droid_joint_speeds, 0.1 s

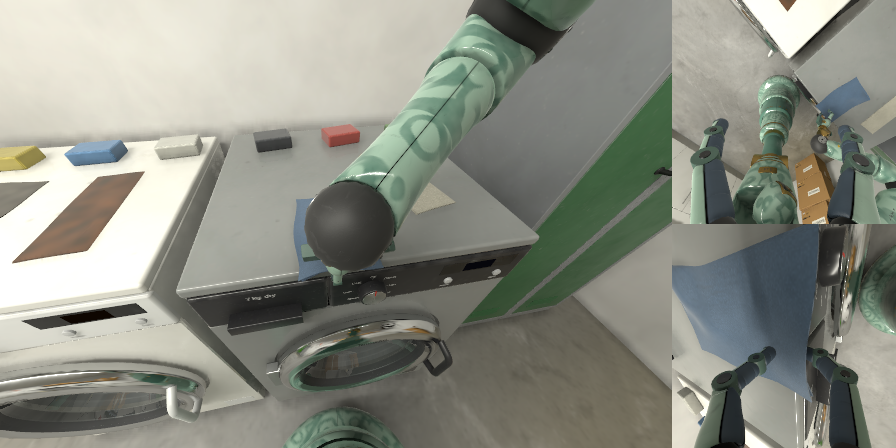R joints 30 62 -95 129 3 -87 -47, 200 -238 15, 35 -35 -87, -61 62 -49, 17, tips 0 -12 96, 0 16 97. L joints 110 11 -78 86 -73 106 -11, 357 -36 407, 0 0 -100, 0 -100 0, 83, tips 0 50 96, 0 -49 97. Torso joints 500. Head -55 43. Camera 78 -70 284, 41 -60 -68, -82 -57 0

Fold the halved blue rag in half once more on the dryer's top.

[-0.02, -0.05, -0.01, -0.03, -0.02, -0.03, 0.02, 0.85, 0.000, 0.015, 0.000, 0.000, 0.000, 0.000, 0.00, 0.00, 0.00, 0.00, 0.00, 0.00, 0.00, 0.00, 0.000, 0.000, 0.000, 0.000, 0.000, 0.000, 0.000, 0.00, 0.00]
